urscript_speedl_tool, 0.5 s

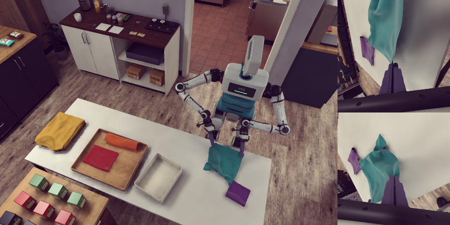R 351 1635 1021, 26 79 -55, -16 60 78, 2. L 572 1659 933, -9 68 -72, 7 73 68, 2. Base. Camera 1721, 0 77 64, 100 1 0

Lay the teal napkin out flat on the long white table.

speedl(in_tool([-0.012, 0.071, 0.053, -0.12, 0.10, -0.14]), a=5) # right
rq_move(254) # right
speedl(in_tool([-0.005, 0.054, 0.026, 0.04, 0.03, 0.04]), a=5) # left
rq_move(253) # left
set_base([0.000, 0.000, 0.000])
